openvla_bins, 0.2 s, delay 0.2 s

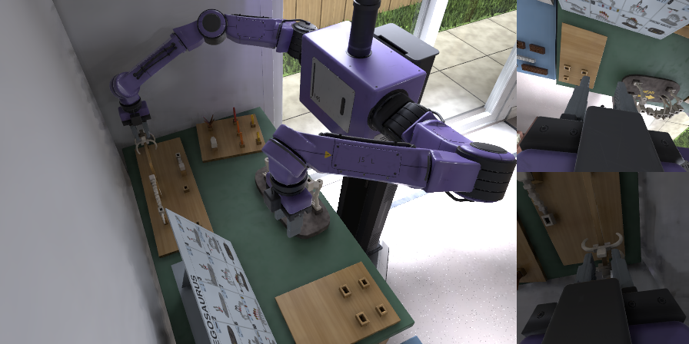R -416 -135 1381, 4 67 74, -93 29 -21, 28. L 62 105 812, 4 68 74, -46 -64 61, 40. Base. Camera 1822, -4 -67 -74

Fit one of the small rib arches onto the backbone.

128 128 128 128 128 128 0 128 128 128 128 128 128 110 128 128 128
